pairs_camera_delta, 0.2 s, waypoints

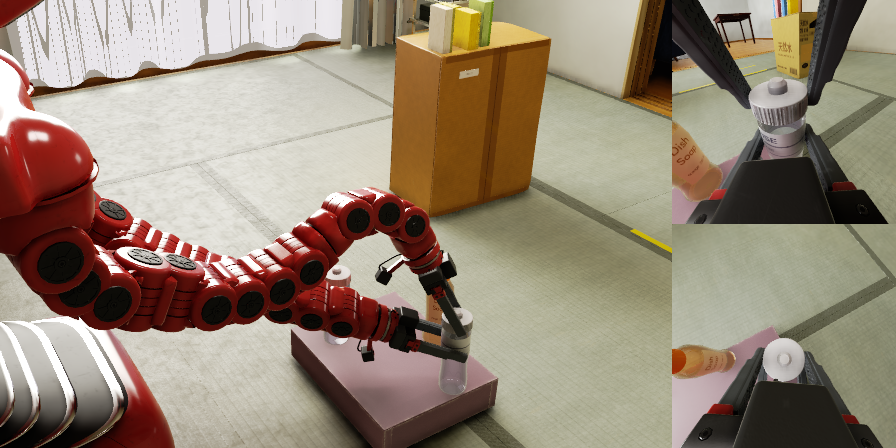R 226 176 1419, 47 78 42, -4 49 -87, 56. L 231 232 1451, 93 30 20, 3 50 -87, 53. Camera 1100, 1 -87 -49

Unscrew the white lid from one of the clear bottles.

R: position x=+0 y=+0 z=+1 rotation rx=-0.2 ry=-16.8 rz=-9.0 grip=-10 | L: position x=+0 y=+0 z=+0 rotation rx=-0.2 ry=+0.2 rz=-0.4 grip=-10
